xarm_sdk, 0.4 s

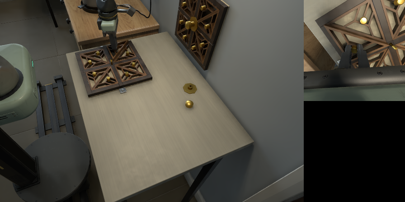R 462 98 868, 4 -5 -100, -38 -92 3, 12. Camera 309 -608 1403, 27 56 -79, 92 -39 4
arm.set_servo_cartesian([461.7, 97.7, 868.3, 178.4, -3.3, -22.2])
arm.set_gripper_position(94)

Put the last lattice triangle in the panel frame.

arm.set_servo_cartesian([460.1, 99.1, 863.8, 179.1, -2.4, -22.8])
arm.set_gripper_position(1)
